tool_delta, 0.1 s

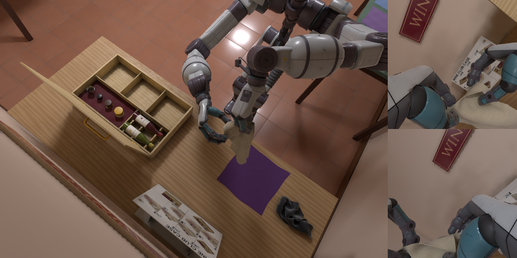R 203 914 389, 80 0 -60, -60 0 -80, 38, tips 21 29 153, 30 86 154, 6 88 154. L 268 843 391, 37 88 -28, 60 0 80, 0, tips 22 -50 152, 30 -69 154, 6 -68 153. Base. Camera 2197, 7 91 40, 100 -8 0

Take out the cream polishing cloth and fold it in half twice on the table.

R502497500500500500494t500503500i500495500m500495500 L500500500t501491497i500508497m500500500 B500500500
